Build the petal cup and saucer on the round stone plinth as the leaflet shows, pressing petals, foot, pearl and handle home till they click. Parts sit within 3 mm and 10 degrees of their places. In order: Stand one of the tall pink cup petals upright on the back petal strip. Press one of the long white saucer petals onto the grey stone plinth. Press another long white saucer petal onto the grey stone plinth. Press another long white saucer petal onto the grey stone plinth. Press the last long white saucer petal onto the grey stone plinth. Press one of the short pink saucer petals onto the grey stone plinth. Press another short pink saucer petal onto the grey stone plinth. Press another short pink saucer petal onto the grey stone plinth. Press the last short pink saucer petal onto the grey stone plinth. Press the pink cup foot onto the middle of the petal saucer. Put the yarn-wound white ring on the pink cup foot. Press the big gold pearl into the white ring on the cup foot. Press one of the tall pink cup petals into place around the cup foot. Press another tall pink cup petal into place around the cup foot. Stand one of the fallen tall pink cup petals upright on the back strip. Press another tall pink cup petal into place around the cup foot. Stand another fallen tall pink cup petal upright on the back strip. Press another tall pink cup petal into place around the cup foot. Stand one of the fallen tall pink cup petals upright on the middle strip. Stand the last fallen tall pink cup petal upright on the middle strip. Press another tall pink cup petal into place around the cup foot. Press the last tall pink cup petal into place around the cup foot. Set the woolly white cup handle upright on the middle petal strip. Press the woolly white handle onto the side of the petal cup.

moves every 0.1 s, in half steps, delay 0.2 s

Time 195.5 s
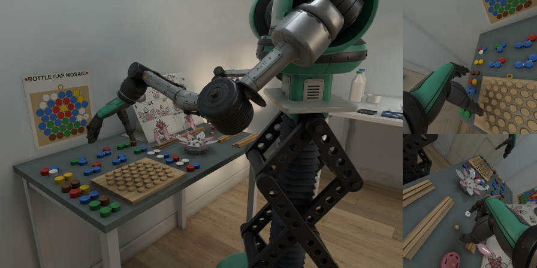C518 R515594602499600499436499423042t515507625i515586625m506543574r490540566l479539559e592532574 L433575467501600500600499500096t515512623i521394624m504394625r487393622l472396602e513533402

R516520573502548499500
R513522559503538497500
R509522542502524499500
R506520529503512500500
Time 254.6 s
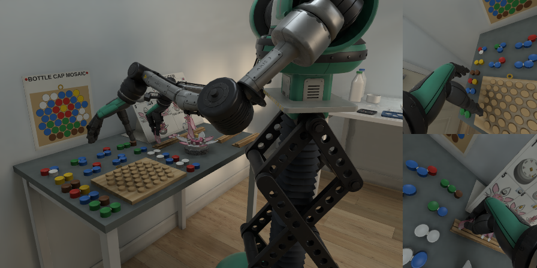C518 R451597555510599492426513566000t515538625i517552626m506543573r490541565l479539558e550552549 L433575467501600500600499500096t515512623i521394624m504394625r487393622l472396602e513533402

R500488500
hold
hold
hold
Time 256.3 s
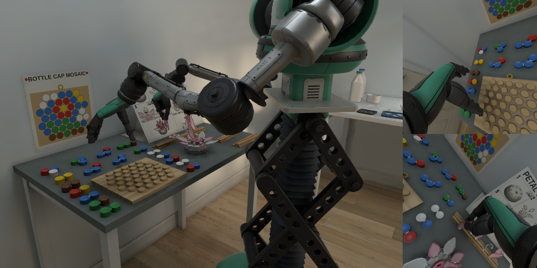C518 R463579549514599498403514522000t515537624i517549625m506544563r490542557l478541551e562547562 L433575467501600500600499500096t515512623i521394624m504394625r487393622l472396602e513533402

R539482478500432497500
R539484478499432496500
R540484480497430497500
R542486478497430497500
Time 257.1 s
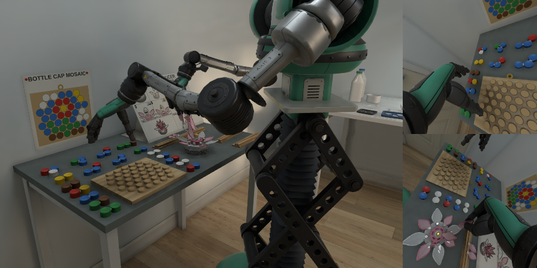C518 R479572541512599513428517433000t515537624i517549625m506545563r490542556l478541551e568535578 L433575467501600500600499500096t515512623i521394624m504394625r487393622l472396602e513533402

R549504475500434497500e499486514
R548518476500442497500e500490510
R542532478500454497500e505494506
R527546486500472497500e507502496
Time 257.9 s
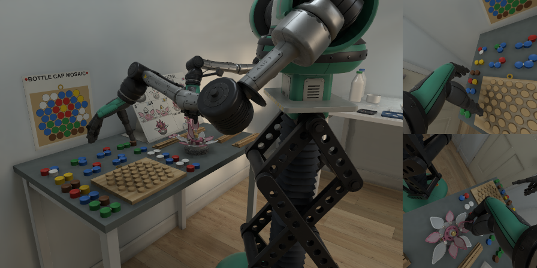C518 R494581534504598519483519403000t515537625i517549625m506545562r490543556l478541551e569533580 L433575467501600500600499500096t515512623i521394624m504394625r487393622l472396602e513533403

R500510500
R500504500
hold
hold
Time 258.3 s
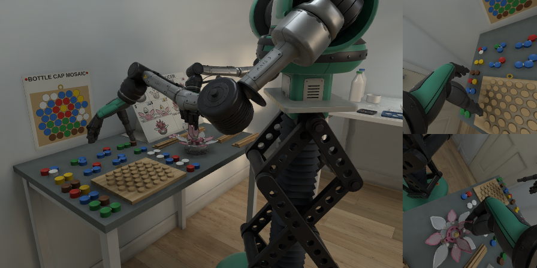C518 R494585534504598518483519403000t515537625i517549625m506545562r490543556l478541551e570533580 L433575467501600500600499500096t515512623i521394624m504394625r487393622l472396602e513533403

Rt504514495
hold
hold
R500502500501502502500
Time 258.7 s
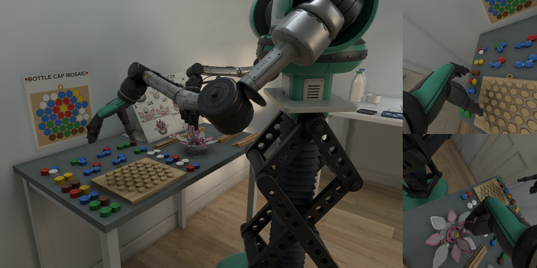C518 R494585534504598518483519403000t515537625i517549625m506545562r490543556l478541551e570533580 L433575467501600500600499500096t515512623i521394624m504394625r487393622l472396602e513533403

R498506501505506503500
R498508501505506503500
R500510500
R500510500
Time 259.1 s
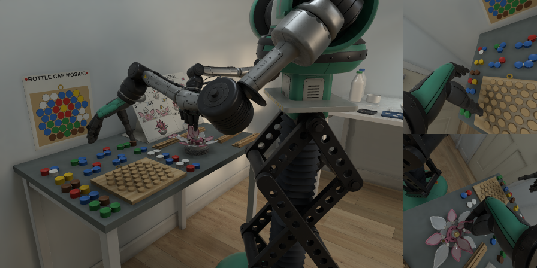C518 R493586534503598521480521404000t515537625i517549625m506545562r490543556l478541551e570534579 L433575467501600500600499500096t515512623i521394624m504394625r487393622l472396602e513533403

R500508500
R500506500
R500508500
R500512500
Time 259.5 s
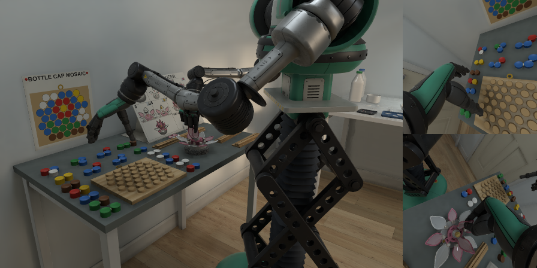C518 R493588534503598521480521404000t516537625i517549625m506545562r490543556l478541551e571534579 L433575467501600500600499500096t515512623i521394624m504394625r487393622l472396602e513533403

R500512500
R500512500
R500510500
R500510500
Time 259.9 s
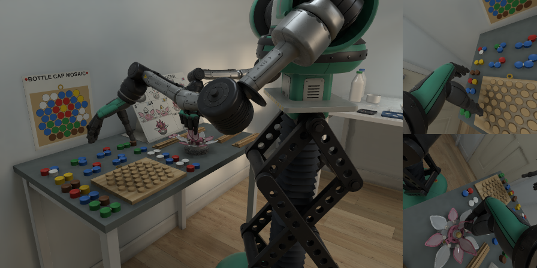C518 R493591534503598521480521404000t516537625i517549625m506545562r490543556l478541551e571534579 L433575467501600500600499500096t515512623i521394624m504394625r487393622l472396602e513533403

R501498502
R501498502
hold
hold
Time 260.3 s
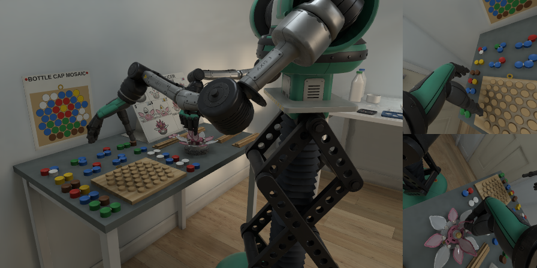C518 R493591534503598521480521404000t515537624i517550625m506545562r490543556l478541551e571534579 L433575467501600500600499500096t515512623i521394624m504394625r487393622l472396602e513533402

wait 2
Rt502510497i500497499
Rt500502499i500499500
Rt500499500i500501500
Rt500498500i500501500
Rt501498500i500502501
R501500502t501498500i500503501
Rt501494500i499511501m500499503r500499502l500499501
Rt500492500i498517500m500498507r500499504l500499504
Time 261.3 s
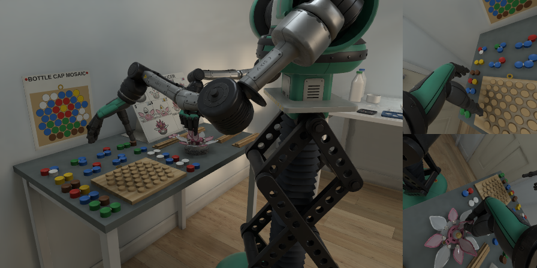C518 R493591534503598521480521404000t515534625i517551626m506545562r490543556l478541551e571534579 L433575467501600500600499500096t515512623i521394624m504394625r487393622l472396602e513533403

Rt500495500i498514500m500498507l500499503
Rt500499500i499505500m500500505r500499507l501499505
Rt500503500i500498500m500501504r500499505
Rm500501503r500499505l500500503
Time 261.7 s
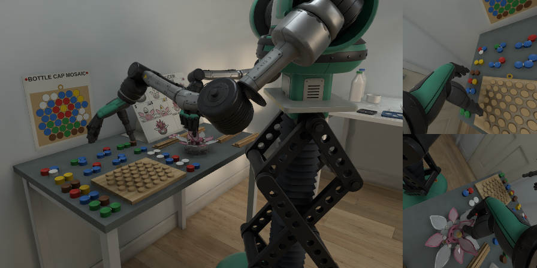C518 R493591534503598521480521404011t515528625i515566626m506543569r490542560l478540554e571534579 L433575467501600500600499500096t515512623i521394624m504394625r487393622l472396602e513533403

Rl500500502
Rm500500502
hold
Rl501500501
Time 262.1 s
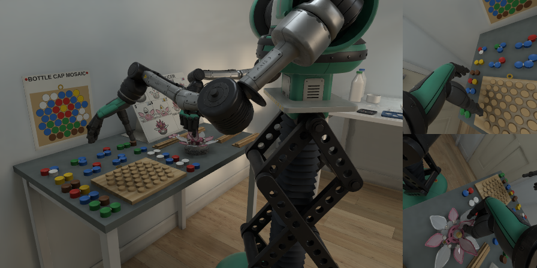C518 R493591534503598521480521404007t515531625i516563626m506544574r490540566l479540559e571534579 L433575467501600500600499500096t515512623i521394624m504394625r487393622l472396602e513533403

Rm500499501
R499496498t499499500i499501500
R499490496
R499482493t500499500l500499500
R500472490
R498464491t500499500i500502500
R495452497
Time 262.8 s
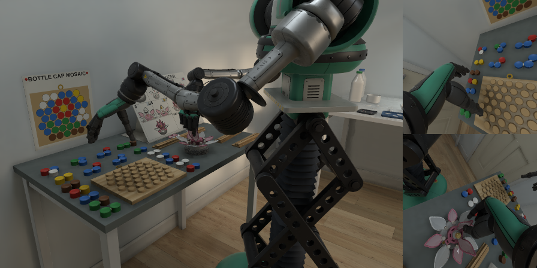C518 R493587533503598521480521404008t515530625i515563626m506543574r490540566l479539559e570534579 L433575467501600500600499500096t515512623i521394624m504394625r487393622l472396602e513533403

R492448512500504500500
R488452539500516500500
R485464567500532500500
R484476581499550498500e534494500
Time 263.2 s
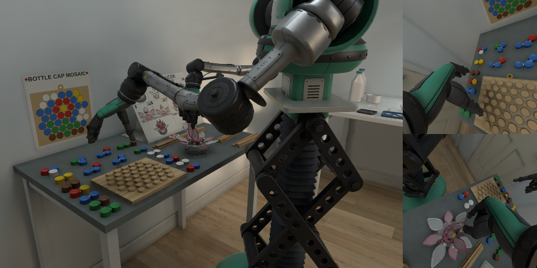C518 R492579534503598521478521405010t515529625i515565626m506543574r490540566l479539559e569532581 L433575467501600500600499500096t515512623i521394624m504394625r487393622l472396602e513533403

R483486586499562498500
R486492584500566500500
R487496581501566502500
R487500578501566502500
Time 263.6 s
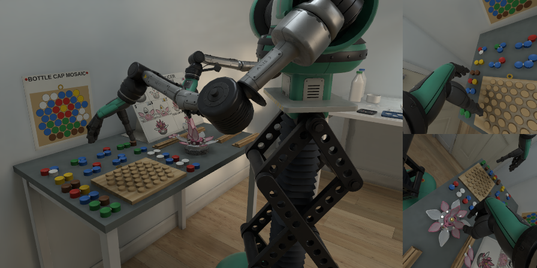C518 R489574550510598517445520419010t515529625i515565626m506543574r490540566l479539559e576531581 L433575467501600500600499500096t515512623i521394624m504394625r487393622l472396602e513533403

R487502578500568500500
R487504575500568500500
R489504574501568502500
R490506573501566502500
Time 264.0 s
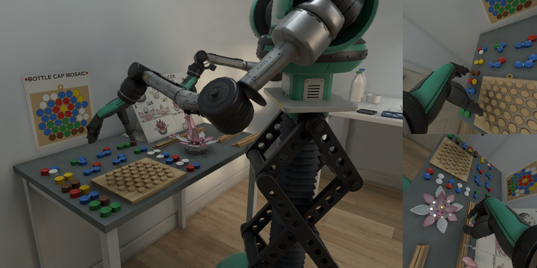C518 R487574566517598510414520453010t515529625i515565626m506543574r490540566l479539559e581533577 L433575467501600500600499500096t515512623i521394624m504394625r487393622l472396602e513533403

R491508574501566502500
R491512574501566502500
R491514577503568503500
R492518579503568503500
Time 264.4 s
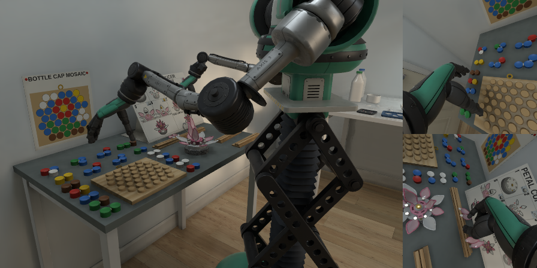C518 R485576583519598500402519503010t515529625i515565626m506543574r490540566l479539559e581537574 L433575467501600500600499500096t515512623i521394624m504394625r487393622l472396602e513533403

R494520578501566502500
R496524573503560500500
R498528567503552500500
R501534551503542500500
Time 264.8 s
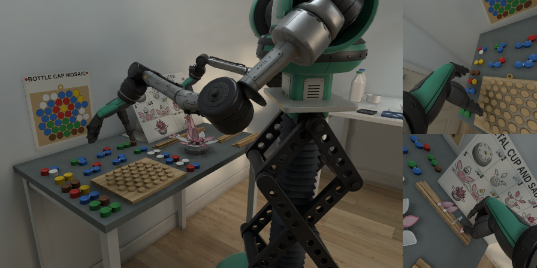C518 R483579596517598492411518542010t515529625i515565626m506543574r490540566l479539559e578540570 L433575467501600500600499500096t515512623i521394624m504394625r487393622l472396602e513533403

R503534539503530500500
R505532522
R505524509501504502500
R504516502
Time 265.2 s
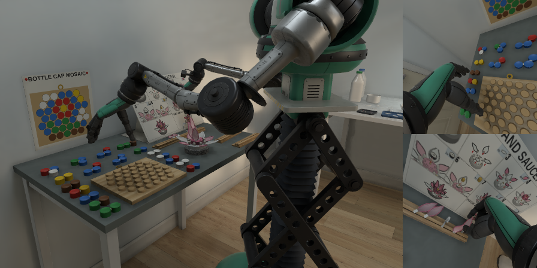C518 R484586606514598489426518564010t515529625i515565626m506543574r490540566l479539559e575542568 L433575467501600500600499500096t515512623i521394624m504394625r487393622l472396602e513533403

R503508500
hold
hold
hold
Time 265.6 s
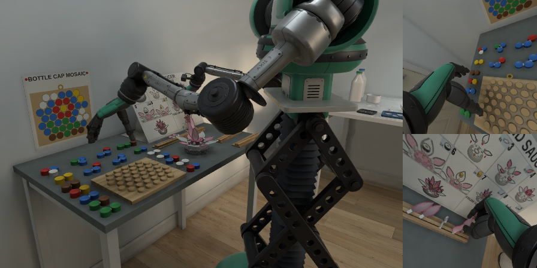C518 R485589607514598489426517565010t515529625i515565626m506543574r490540566l479539559e576543567 L433575467501600500600499500096t515512623i521394624m504394625r487393622l472396602e513533403

R505508496
R509518492
R512526490
R512530490499500498500
R512532490
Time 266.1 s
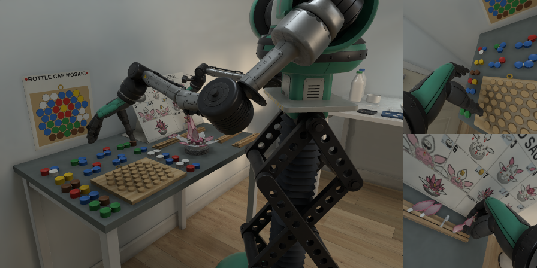C518 R486591606514599490426517565010t515529625i515565626m506543574r490540566l479539559e578543566 L433575467501600500600499500096t515512623i521394624m504394625r487393622l472396602e513533403

R508528491
R508520494
R506514495
hold
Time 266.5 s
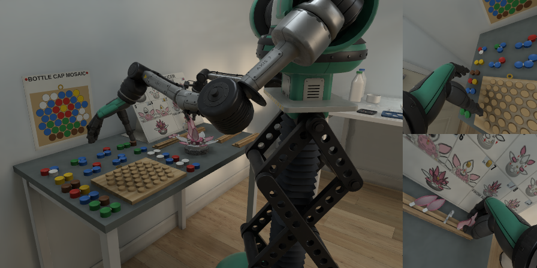C518 R488597604514598489426518565010t515529625i515565626m506543574r490540566l479539559e579544564 L433575467501600500600499500096t515512623i521394624m504394625r487393622l472396602e513533403

hold
hold
Rt500506500i500493500
hold
R500500500t500506500i501493500
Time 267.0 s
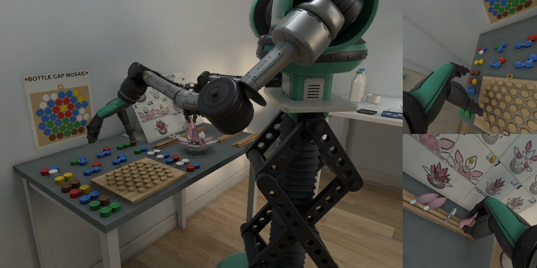C518 R488599604514598489426518565009t515530625i515564626m506543574r490540566l479539559e579544564 L433575467501600500600499500096t515512623i521394624m504394625r487393622l472396602e513533403

Rt500506500i501492500
Rt500505500i501493500
Rt500505500i501493499
R500496500t500504500
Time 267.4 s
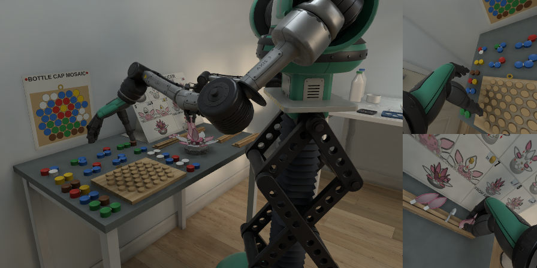C518 R488599604514598489426518565000t515538625i516555626m506543574r490540566l479539559e579544564 L433575467501600500600499500096t515512623i521394624m504394625r487393622l472396602e513533403

R500490500t500503499i501495499m500500499r500500499
R500482500m500500498r500500498l500501499
R500478500l500501498
R500480500m500500498r500500498
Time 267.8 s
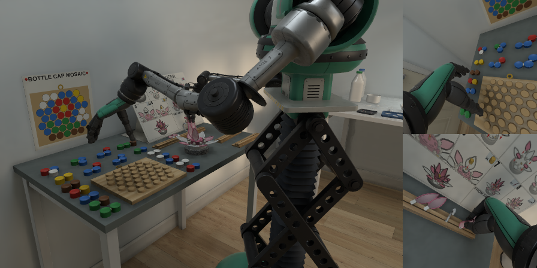C518 R488598604515598489426518565000t515539625i517553626m506543574r490540565l479539559e579544564 L433575467501600500600499500096t515512623i521394624m504394625r487393622l472396602e513533403

R500486500
R500492500
hold
hold
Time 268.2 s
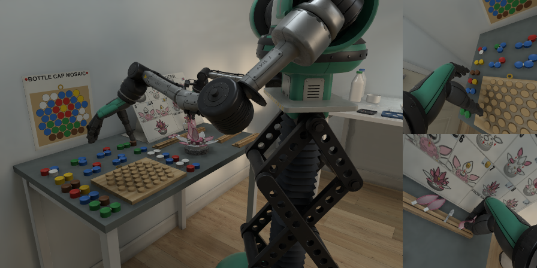C518 R488594604514598489426518565000t515538625i517552626m506543571r490540563l478540557e580544565 L433575467501600500600499500096t515512623i521394624m504394625r487393622l472396602e513533403

hold
R500502500
R500506500
R500510500
R502512499
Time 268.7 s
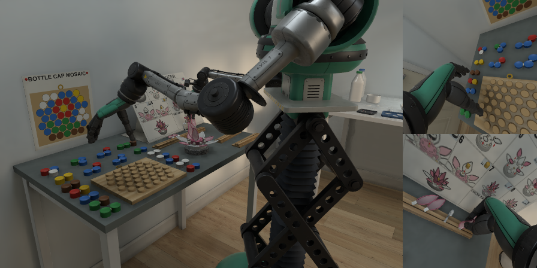C518 R488595604514598489426518565000t515538625i517552626m506543571r490540563l478540557e579544565 L433575467501600500600499500096t515512623i521394624m504394625r487393622l472396602e513533403

R502512499
R500512500
R500512500
R500510500
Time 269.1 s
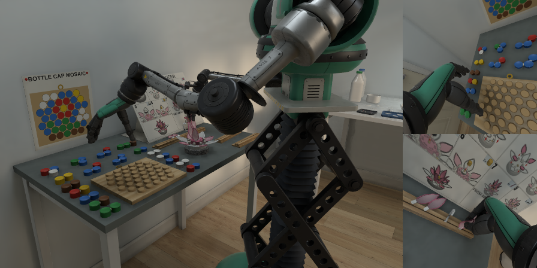C518 R488597604515598489426518565000t515538625i517552626m506543571r490540563l478540557e579544564 L433575467501600500600499500096t515512623i521394624m504394625r487393622l472396602e513533403

R502508499t501503499i500497499m500500499l501500499
R500496500
R500494500
hold
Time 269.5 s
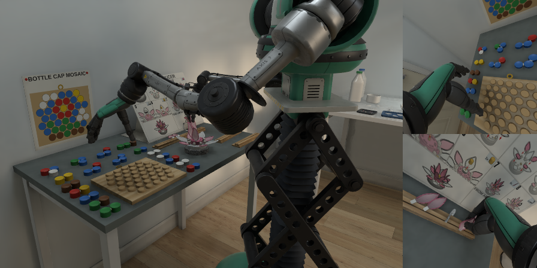C518 R488598604515598489426518565000t515539625i517553626m506543571r490540563l479540557e579544564 L433575467501600500600499500096t515512623i521394624m504394625r487393622l472396602e513533403

hold
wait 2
Rt501502500i500499500
Rt499500500i500499500
Rt500499500i500501500
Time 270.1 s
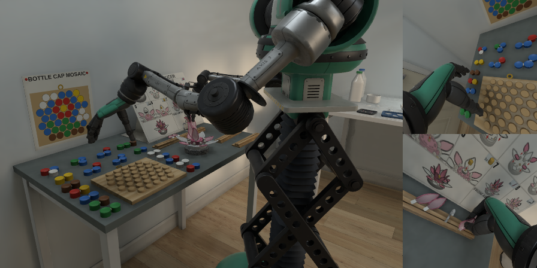C518 R488598604515598489426518565000t515538625i516553626m506543570r490540563l479540557e579544564 L433575467501600500600499500096t515512623i521394624m504394625r487393622l472396602e513533403

Rt500498500i500501500
Rt501498500i500503500
Rt500498499i499506500
Rt501492499i498516500m500500501r500500501l500500501
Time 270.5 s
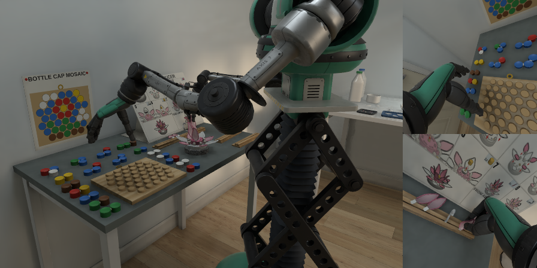C518 R488598604514598489426518565000t515535625i517551626m506543570r490540563l479540557e579544564 L433575467501600500600499500096t515512623i521394624m504394625r487393622l472396602e513533403

Rt501490499i498518499m500500503r500500502l500500502
Rt500494500i499511499
Rt500499500i500503499r500500502
Rm500500501l500500501
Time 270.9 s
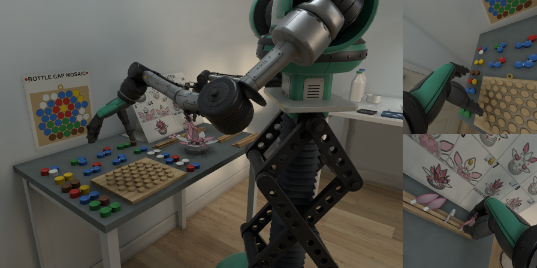C518 R488598604514598489426518565013t515527624i515566625m506543573r490540565l479540558e579544564 L433575467501600500600499500096t515512623i521394624m504394625r487393622l472396602e513533403

hold
R500496500
R498492501
R497486505
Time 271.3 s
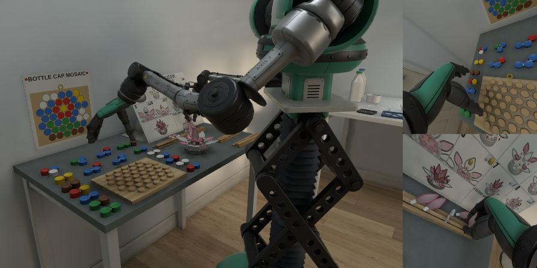C518 R488597604514598489426518565011t515529624i515565625m507543574r490540566l478540559e579544564 L433575467501600500600499500096t515512623i521394624m504394625r487393622l472396602e513533403

R494480505
R492474506
R489468509501500502500
R488468510
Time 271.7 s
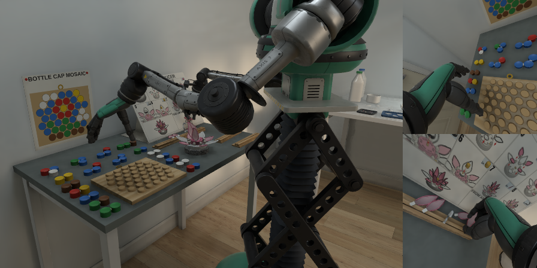C518 R487593605514598489426518565010t515529624i515565625m507543574r490540566l478540559e578544565 L433575467501600500600499500096t515512623i521394624m504394625r487393622l472396602e513533403

R489474509
R494484505
R497492503
R498494501
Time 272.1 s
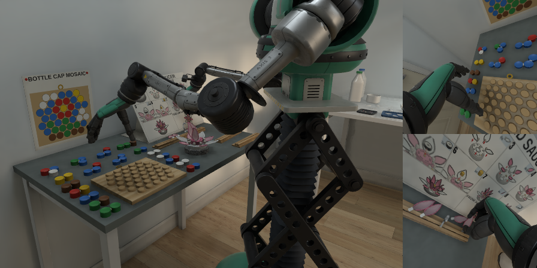C518 R485589606514599490426517565010t515529624i515565625m507543574r490540566l478540559e576543567 L433575467501600500600499500096t515512623i521394624m504394625r487393622l472396602e513533403

hold
hold
hold
R501494502t500499500i500501500
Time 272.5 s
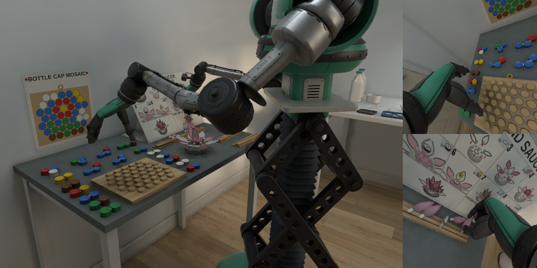C518 R485588607514598490426517565010t515529624i515565625m507543574r490540566l478540559e576543567 L433575467501600500600499500096t515512623i521394624m504394625r487393622l472396602e513533403

R504490505
R509496511
R514510517500502500500t500496500i500503500
R513514515501514502500t500492500i500508500
R509510511501528504500
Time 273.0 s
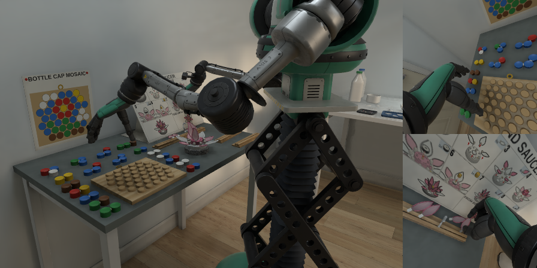C518 R486587608514599490426517565012t515528624i515566625m507543574r490540566l478540559e577542568 L433575467501600500600499500096t515512623i521394624m504394625r487393622l472396602e513533403

R505506506501542507500
R505506506502550509500
R507506505503556510500
R507508505503560510500
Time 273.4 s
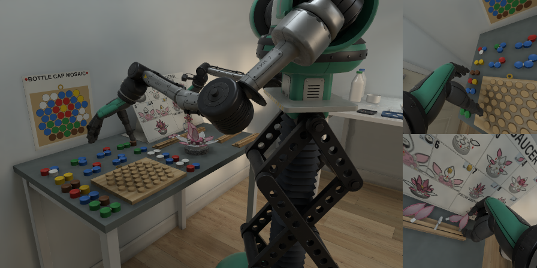C518 R488590610508599487441515580023t515520624i515574625m507543574r490540566l478540559e576546562 L433575467501600500600499500096t515512623i521394624m504394625r487393622l472396602e513533403

R507508505505564509500
R505508506505564509500e471520465
R504508505508564509500e468516467
R505510503509564508500
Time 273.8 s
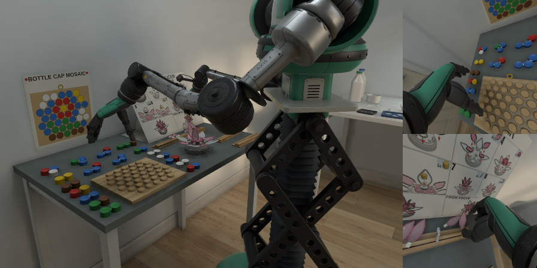C518 R489592612494599490485509598024t515520624i515574625m507543574r490540566l478540559e572551554 L433575467501600500600499500096t515512623i521394624m504394625r487393622l472396602e513533403

R505510503509564505500
R504510505509564505500
R503508503508560504500
R501508502508552504500
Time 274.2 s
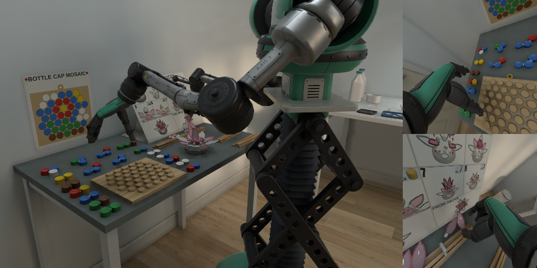C518 R490594613487599500530504595024t515520624i515574625m507543574r490540566l478540559e563553547 L433575467501600500600499500096t515512623i521394624m504394625r487393622l472396602e513533403

R501508502507542502500e462498495
R501508502506534501500e474496506
R503508503504526499500e482496510
R503510503503516500500
